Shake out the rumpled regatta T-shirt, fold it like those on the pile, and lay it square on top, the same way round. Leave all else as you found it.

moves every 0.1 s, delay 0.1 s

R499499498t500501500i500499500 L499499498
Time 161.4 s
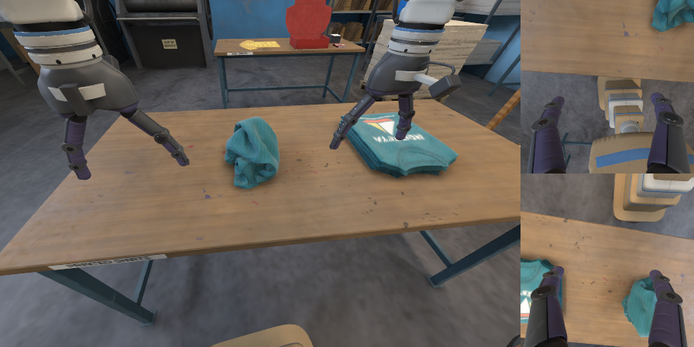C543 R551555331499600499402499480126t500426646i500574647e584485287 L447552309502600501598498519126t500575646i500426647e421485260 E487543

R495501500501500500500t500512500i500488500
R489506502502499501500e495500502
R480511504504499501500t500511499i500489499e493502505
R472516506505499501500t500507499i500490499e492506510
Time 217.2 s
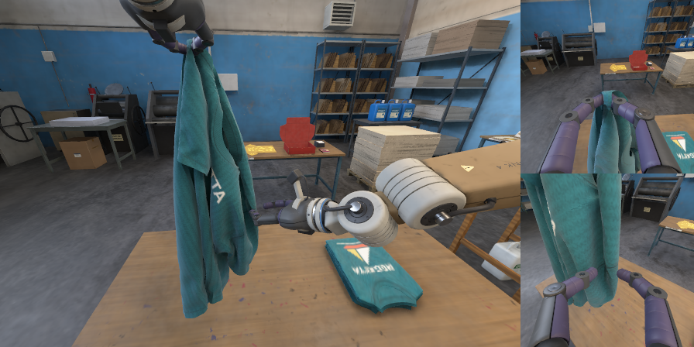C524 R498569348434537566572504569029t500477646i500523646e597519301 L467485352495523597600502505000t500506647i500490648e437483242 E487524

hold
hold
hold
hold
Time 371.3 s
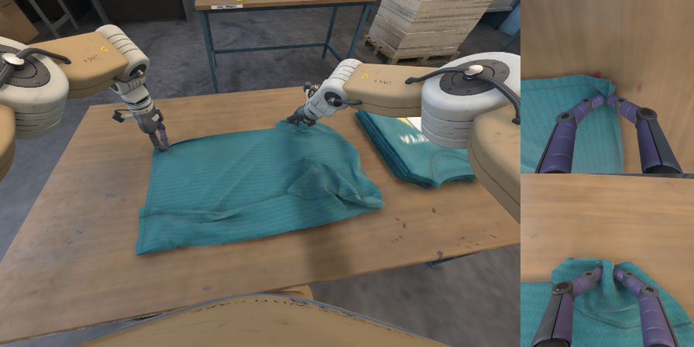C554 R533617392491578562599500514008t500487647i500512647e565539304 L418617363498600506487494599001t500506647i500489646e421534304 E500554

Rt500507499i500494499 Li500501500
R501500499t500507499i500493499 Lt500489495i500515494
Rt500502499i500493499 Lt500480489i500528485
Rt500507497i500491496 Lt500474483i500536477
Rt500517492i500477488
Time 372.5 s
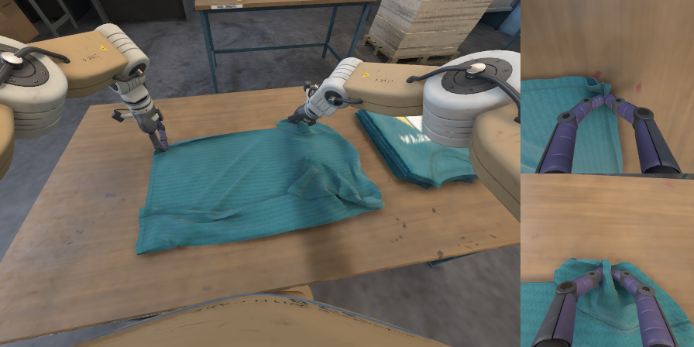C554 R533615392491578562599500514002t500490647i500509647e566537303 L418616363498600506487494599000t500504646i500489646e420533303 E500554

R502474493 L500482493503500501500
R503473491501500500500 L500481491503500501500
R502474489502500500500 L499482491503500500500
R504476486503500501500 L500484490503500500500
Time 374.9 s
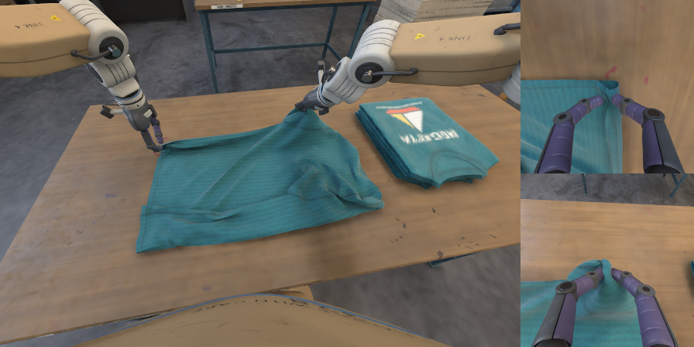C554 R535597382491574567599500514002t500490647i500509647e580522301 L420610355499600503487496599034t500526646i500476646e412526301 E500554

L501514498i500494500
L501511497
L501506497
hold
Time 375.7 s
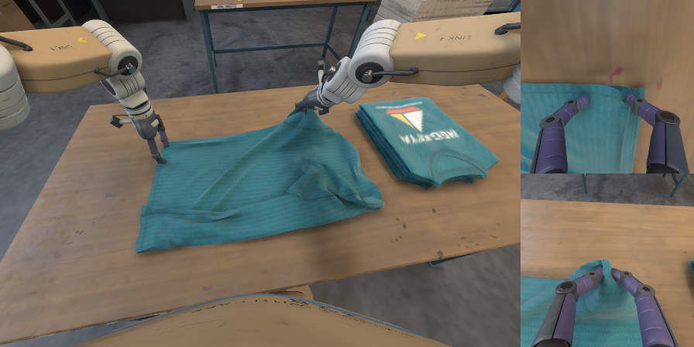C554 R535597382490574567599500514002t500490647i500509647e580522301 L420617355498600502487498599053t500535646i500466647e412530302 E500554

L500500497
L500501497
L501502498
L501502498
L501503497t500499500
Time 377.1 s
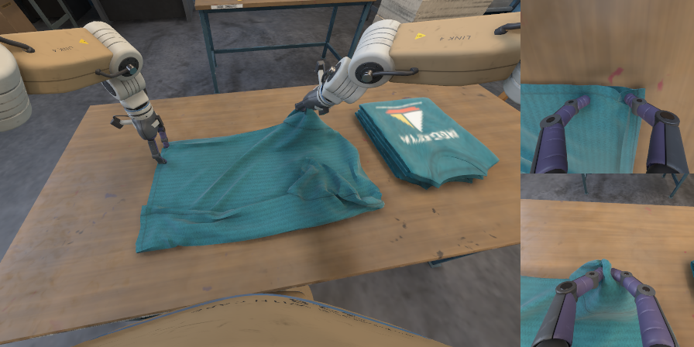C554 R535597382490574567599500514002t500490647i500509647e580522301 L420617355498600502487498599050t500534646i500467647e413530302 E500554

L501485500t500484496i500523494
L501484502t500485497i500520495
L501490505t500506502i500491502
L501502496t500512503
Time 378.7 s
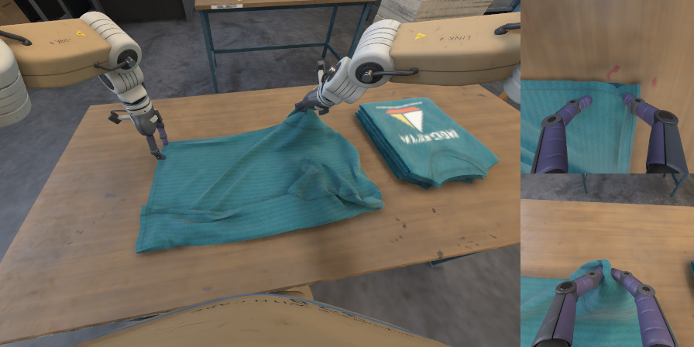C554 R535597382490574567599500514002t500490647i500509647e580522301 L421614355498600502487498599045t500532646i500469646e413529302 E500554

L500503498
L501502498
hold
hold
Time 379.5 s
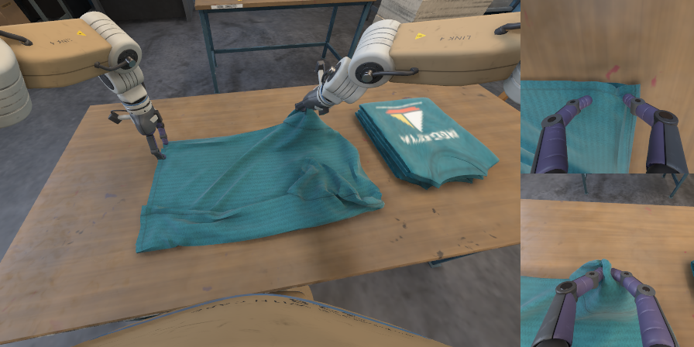C554 R535597382491574567599500514002t500490647i500509647e580522301 L421613356498600502487498599045t500532646i500469646e414528302 E500554

L501494508501500500500
L501498512502500500500
L500499514503500501500
L501499514
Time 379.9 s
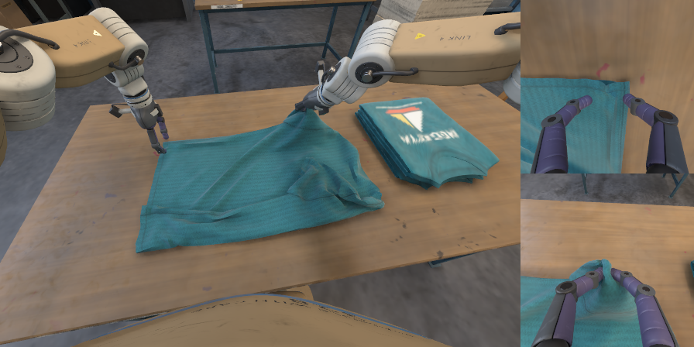C554 R535597382491574567599500514002t500490647i500509647e580522301 L421612362498600504487496599045t500532646i500469646e424532304 E500554

L502503507502501500500
L503507500
L501510497
L500510497
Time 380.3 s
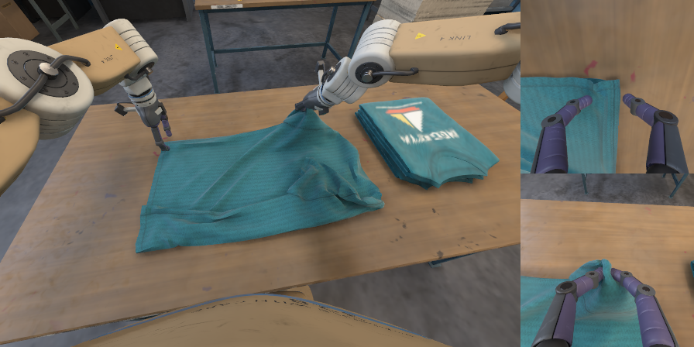C554 R535597382490574567599500514002t500490647i500509647e580522301 L422615365498600505488494599045t500532646i500469646e428536304 E500554

L500506496
hold
hold
hold
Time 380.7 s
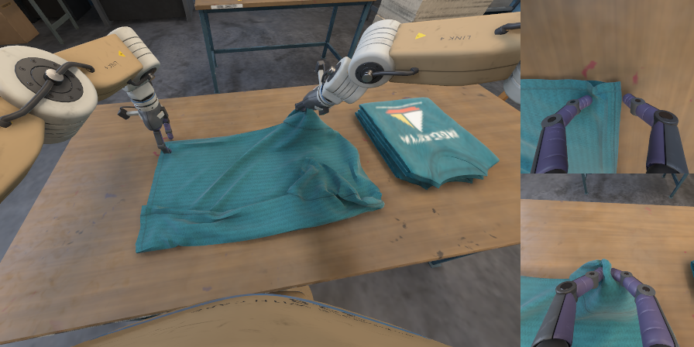C554 R535597382490574567599500514002t500490647i500509647e580522301 L422616365498600506488494599045t500532646i500469646e427537304 E500554

hold
hold
L500498495
hold
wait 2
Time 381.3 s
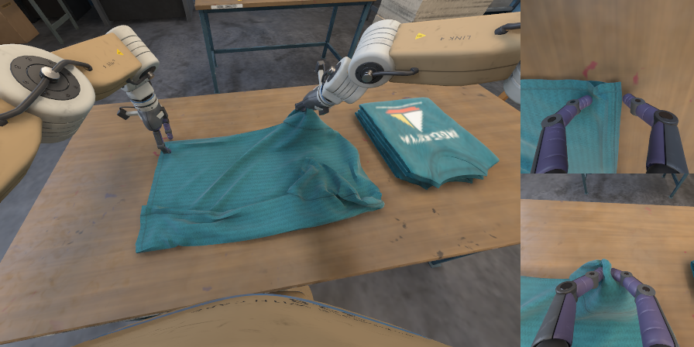C554 R535597382490574567599500514002t500490647i500509647e580522301 L421616364498600506488494599045t500532646i500469646e427537304 E500554

L501499496
L500501496
L500502496
L500502496
L500502496
L499503497i500499501
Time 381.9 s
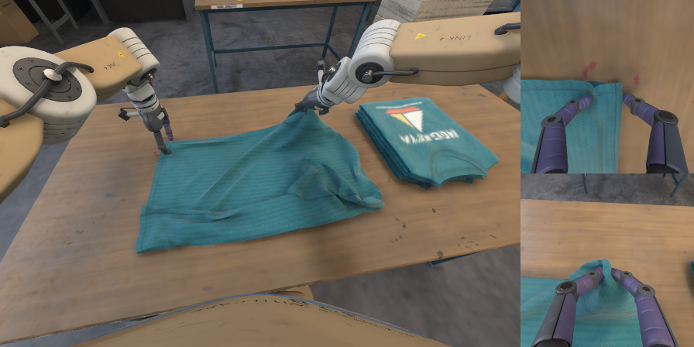C554 R535597382490574567599500514002t500490647i500509647e580522301 L421617364498600506488494599045t500532646i500470646e427537304 E500554

L500498497
hold
hold
Li500499501
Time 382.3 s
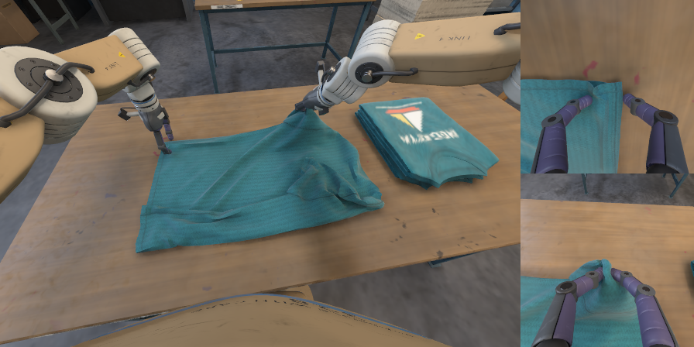C554 R535597382490574567599500514002t500490647i500509647e580522301 L422617364498600505488494599045t500532646i500469646e427537304 E500554

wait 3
L500501496t500496500i500505500
L500502496
Lt500496500i500505500
Lt500496500i500505500
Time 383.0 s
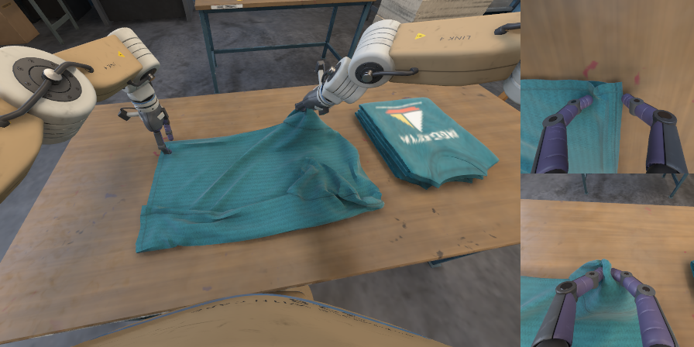C554 R535597382490574567599500514002t500490647i500509647e580522301 L421617364498600505488494599040t500528646i500472646e427537304 E500554

Lt500496500
Lt500496500i500504500
Lt500496500i500504500
Lt500496500
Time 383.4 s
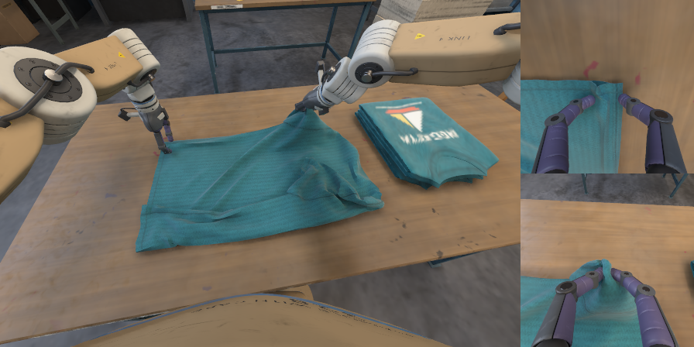C554 R535597382490574567599500514002t500490647i500509647e580522301 L421617364498600505488495599032t500524646i500475646e427537304 E500554

Lt500496500i500504500
Lt500496501i500499501
Lt500496500i500498501
Lt500495500
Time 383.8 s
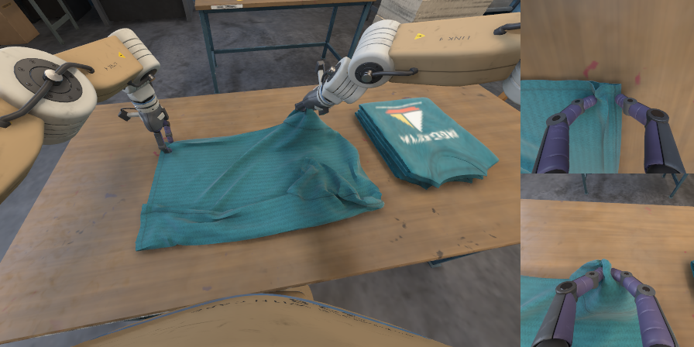C554 R535597382490574567599500514002t500490647i500509647e580522301 L422617364498600505488495599025t500519646i500477646e427537304 E500554

Lt500494500
hold
Lt500495500
Lt500495500
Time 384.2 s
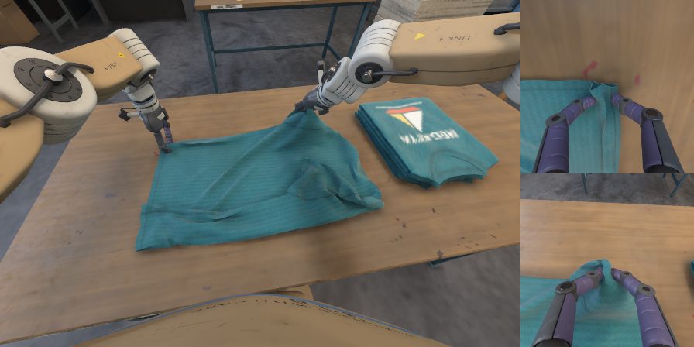C554 R535597382490574567599500514002t500490647i500509647e580522301 L421617364498600505488494599020t500513646i500476646e427537304 E500554

Lt500495500
Lt500495500
Lt500494500
Lt500494500
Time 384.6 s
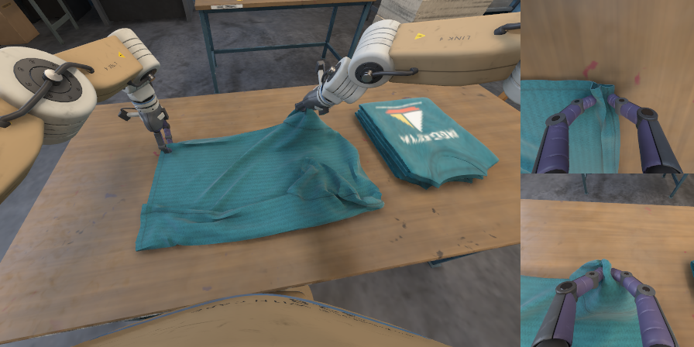C554 R535597382490574567599500514002t500490647i500509647e580522301 L421617364498600505488494599014t500507646i500476646e427537304 E500554

Lt500498499i500500501
Lt500491495i500515496
Lt500483489i500528489
Lt500479486i500534484
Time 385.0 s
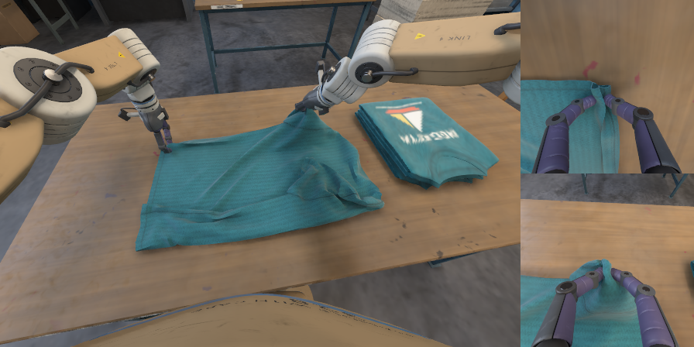C554 R535597382490574567599500514002t500490647i500509647e580522301 L422617364498600505488494599002t500500644i500481645e427537304 E500554

Lt500481488
hold
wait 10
R500498498 L497493496501500500500
R499497497 L495487494502499501500
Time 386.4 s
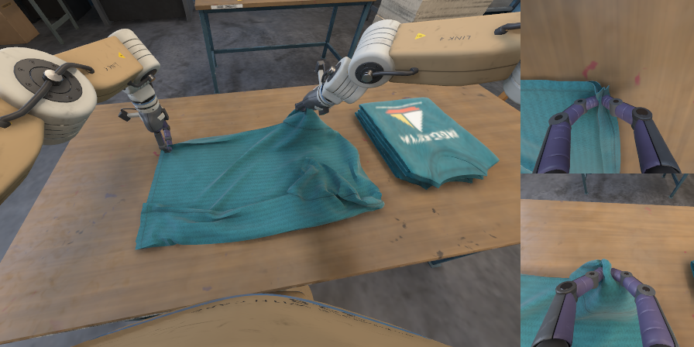C554 R535597382490574567599500514002t500490647i500509647e580522301 L421618364498600506488494599000t500499643i500482644e426537304 E500554

R499495495 L493480491e480479498
R499493493 L493476487502499501500
R500491490501500500500 L493473484503500500500
R501490487502500500500 L494473482504500500500
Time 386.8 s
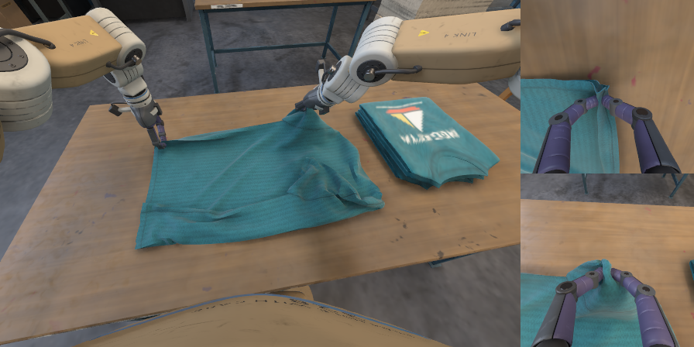C554 R535595380490574567599500514002t500490647i500509647e581520300 L419609362497600509486490599000t500499644i500482644e413526301 E500554

R502490485502500500500 L495476480505500501500
R502490483502500501500 L497479477505500501500e467481484
R504492480503500501500 L500485474504500500500e474482485
R505494477504500501500 L503490472503501500500e478485485
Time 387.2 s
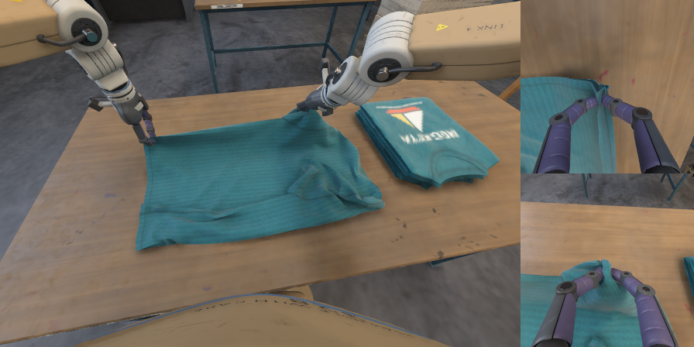C554 R535591374490571569599500514002t500490647i500509647e587517298 L417600354496598517486483598000t500499644i500482644e397517294 E500554

R505497475504500500500 L504493470503501500500e480491486
R505498474504500500500 L503495469503500500500
R505499472504500500500 L502497470503500500500
R505501471504500501500 L503499471503500501500
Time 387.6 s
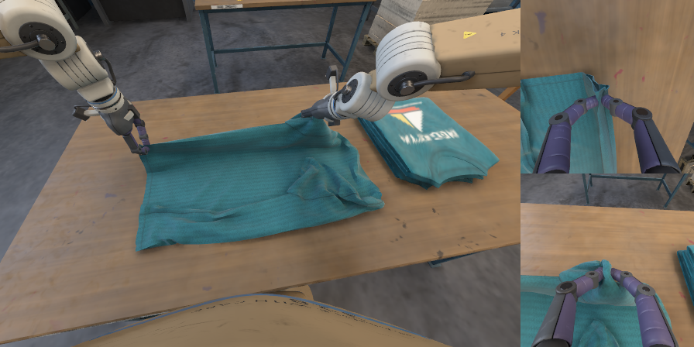C554 R537590365489567574599500514002t500490647i500509647e592515296 L418597343495597523487477596000t500499644i500482644e387514287 E500554

R505507472504500501500 L504502473503500501500
R505511474504500501500 L505505474503500501500
R505511478503500500500 L505507477503500500500
R504508484502501500500 L505507482502500500500
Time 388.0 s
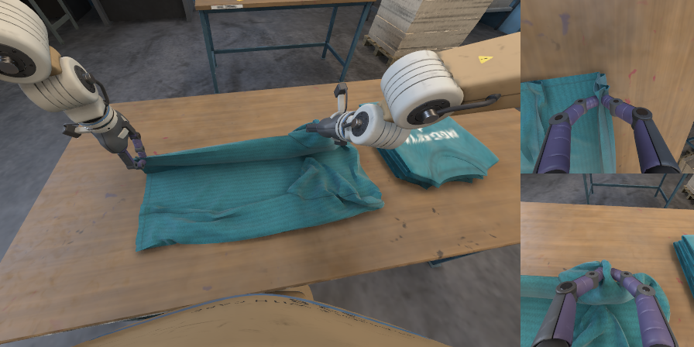C554 R539593354488562577599501514002t500490647i500509647e594518296 L419599333494596528487471595000t500499644i500482644e382515284 E500554

R502504491501501500500 L503503490501500500500
hold
hold
hold
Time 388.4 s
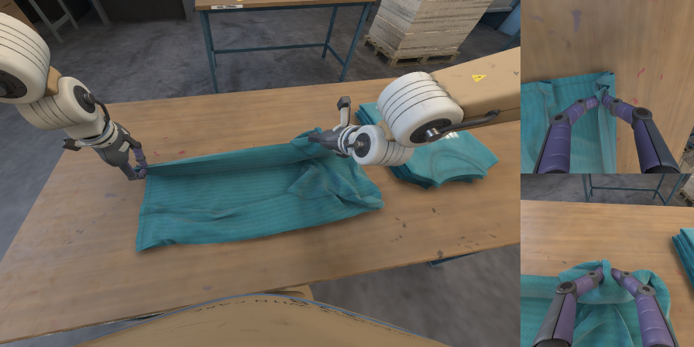C554 R540595351489561578599500514002t500490647i500509647e593518296 L420601329494595530487470594000t500499644i500482644e381516284 E500554

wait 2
R500499499 L501499501
hold
R500499499
L500499499
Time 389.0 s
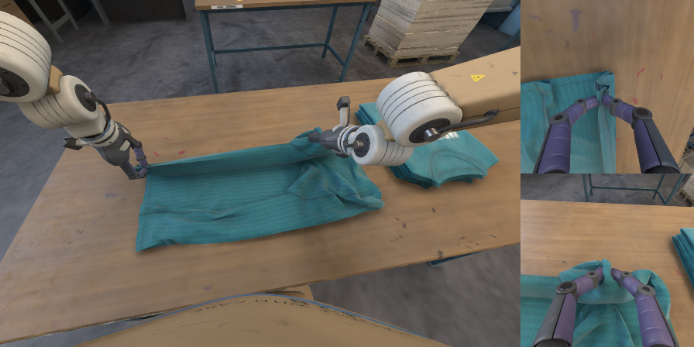C554 R540595351489561578599500514002t500490647i500509647e593518297 L420601330494595529487470595000t500499644i500482644e381516284 E500554

hold
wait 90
R499499506 L500499504
R497499513 L499500510
R496500519 L499502516499501500500
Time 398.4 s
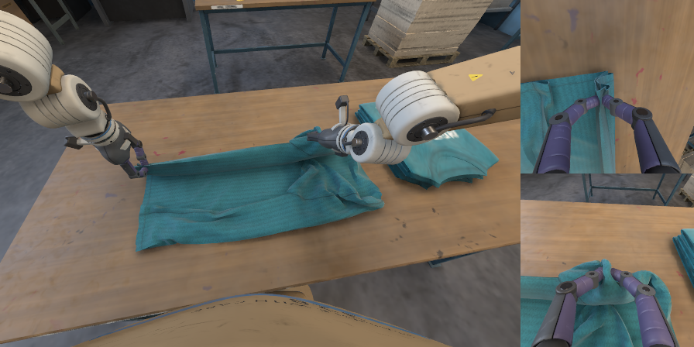C554 R539596354489561578599500513002t500490647i500509647e593519297 L420601332494595529487470595001t500499644i500482644e382516285 E500554

R496501521 L499503519498501500500
R497503520 L498504519
R497504518 L497506517499500500500
R498506515e496507503 L496507514
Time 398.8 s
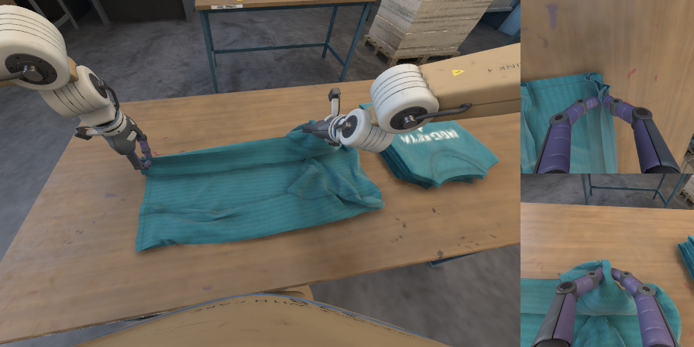C554 R537597363489561578599500513002t500490647i500509647e592522298 L419604340495596527488473596001t500499644i500482644e385518288 E500554

R498510513e494508504 L497509512
R498513511 L498512510502500501500
R498515507501499500500 L498513506504500501500
R500511497502499501500 L500507498506500501500
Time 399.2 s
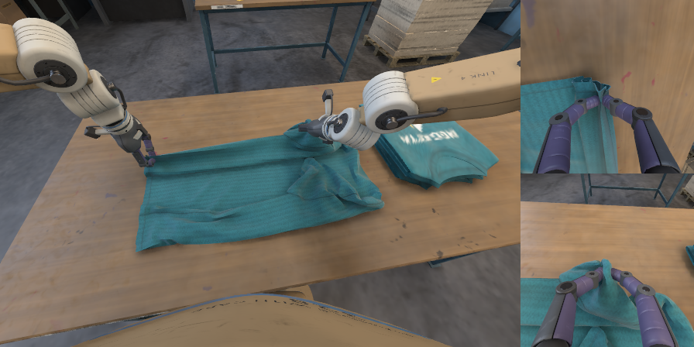C554 R536603368489561578599500514002t500490647i500509647e590526299 L418609345494596528488471595001t500499644i500482644e387522290 E500554

R503504487503500501500 L502500488506500501500
R505499477504500501500 L504496480506500501500e493497494
R505498472504499501500 L505496476506500501500e492496493
R505499472503500501500 L504498478507500501500
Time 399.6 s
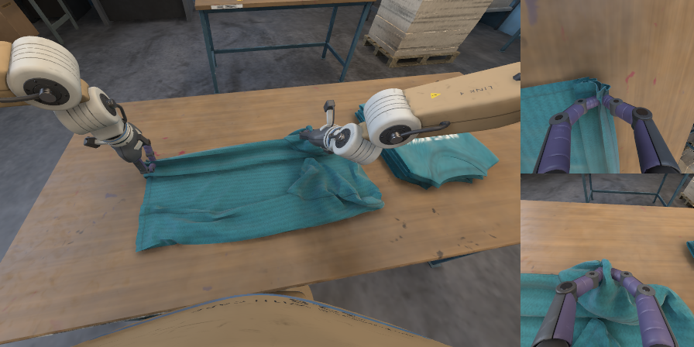C554 R538604360488557581599501515002t500490647i500509647e593527298 L419609339493593537489463592001t500499644i500482644e383521287 E500554

R504501476503500500500 L503501483506500501500
R504505479503500500500 L502504486506500501500
R504508481503500500500 L503506486506500501500
R502508484503500501500 L503505489505500501500
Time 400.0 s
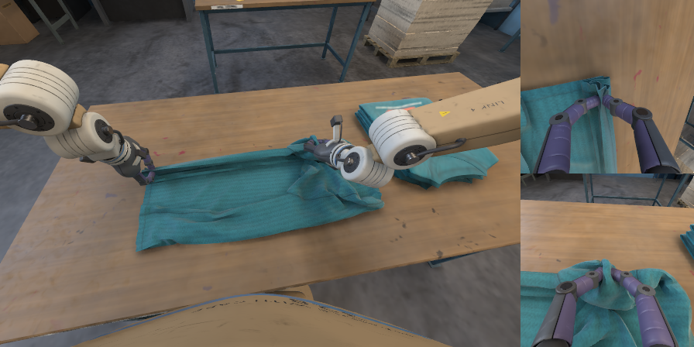C554 R539606352487554583599500515002t500490647i500509647e595530298 L420610333492589545489454588001t500499644i500482644e381523286 E500554

R501507488 L502504492503500501500i500530486
R501504493501500500500 L501502496502500500500
Lt500480487
hold
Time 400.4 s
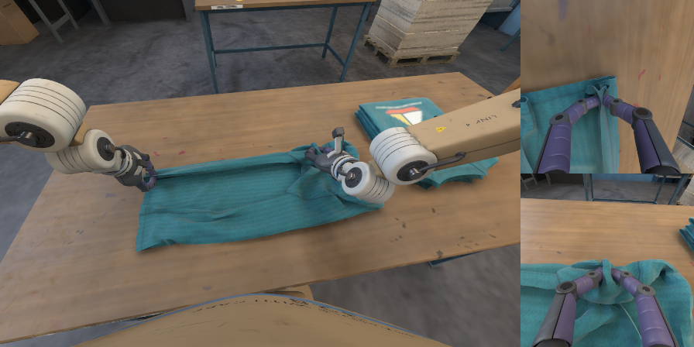C554 R540609349487552584599501515002t500490647i500509647e595532298 L420612331491587548489451586001t500500644i500482644e381524286 E500554

hold
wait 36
R499491503499500500500 L500493502498500500500
R499484508497500500500 L499488506496500500500
R499479514495501499500 L498484511494500499500
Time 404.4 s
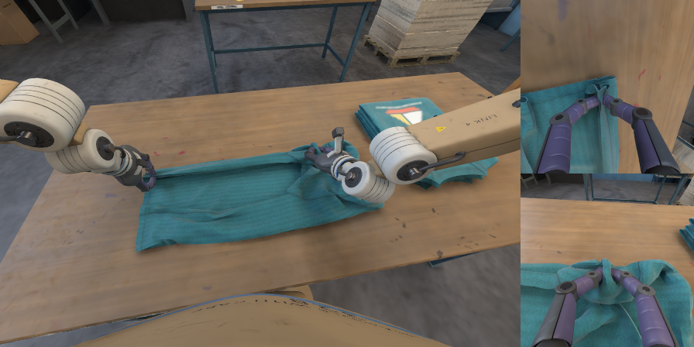C554 R539607350487553584599501515002t500490647i500509647e596531298 L420610332491588547489453587001t500500644i500482644e381522286 E500554

R499477518494501499500 L497482514493500499500
R498479520494501499500 L497483515492500499500
R497484520494500499500 L499487516493500499500
R497490521494500499500 L499491518493500499500
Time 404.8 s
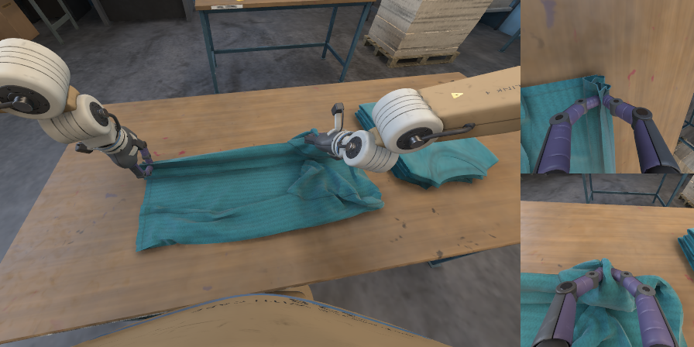C554 R539599358489560579599501514002t500490647i500509647e595524297 L419605338493593537488462592001t500499644i500482644e383519286 E500554

R497494523494500499500 L498495519493500499500
R496498525494500499500 L498499521493500499500
R495500526495500499500 L498502522493500499500
R495502525495500499500 L496502522493500499500i500530485
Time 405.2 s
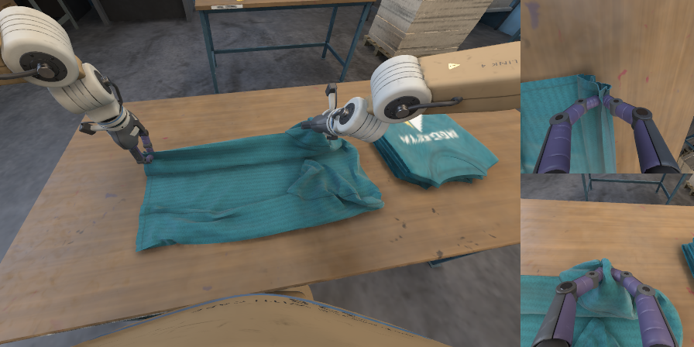C554 R537598368490567574599500514002t500490647i500509647e590524299 L418604346494596527488473595001t500499644i500482644e389519291 E500554

R496503524495500500500 L496502521494500499500
R497506523496500500500 L496504519495500499500
R498510521498500500500 L497507516496500500500
R498515519498500499500 L498510515496500500500
